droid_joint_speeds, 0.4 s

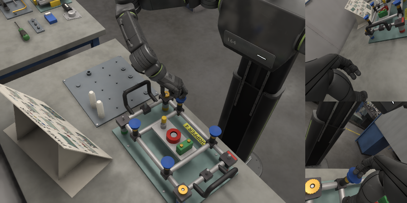R joints 71 56 -86 119 112 -70 -73, 338 -127 163, -1 2 -100, -62 79 3, 48, tips 13 9 105, 20 69 104, 6 69 104, -9 33 55, -18 33 50. L joints 118 90 -122 82 124 -68 -66, 433 508 234, 0 0 -100, -64 77 0, 32, tips 12 -17 104, 20 -61 106, 5 -62 105, -8 -34 55, -18 -33 50. Torso joints 831. Base. Camera 891 315 943, -47 -46 -76, -71 70 1

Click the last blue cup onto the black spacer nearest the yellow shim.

[0.08, 0.02, 0.06, 0.11, 0.05, -0.05, 0.13, 0.37, 0.000, 0.000, 0.000, 0.000, 0.000, 0.000, -0.002, 0.003, 0.003, 0.000, 0.000, 0.000, 0.000, 0.000, 0.000, 0.01, 0.02, 0.01, 0.02, -0.01, -0.01, 0.00, 0.60, 0.000, 0.000, 0.000, 0.000, 0.000, 0.000, 0.000, 0.000, 0.000, 0.000, 0.000, 0.000, 0.000, 0.000, 0.000, 0.001, 0.000, 0.000, 0.000]
